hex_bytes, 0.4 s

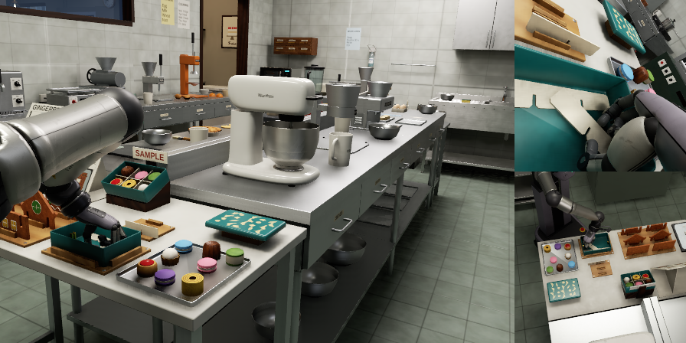R -326 434 925, 0 100 0, 98 0 20, 12, tips 14 21 91, 15 55 92, 5 37 62, -8 34 56. Base. Camera 441, 1 25 97, 100 -4 0

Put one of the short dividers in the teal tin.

8088057CC800800800FFF80F8377FE80D7C78008018017BD8008017D6800800800
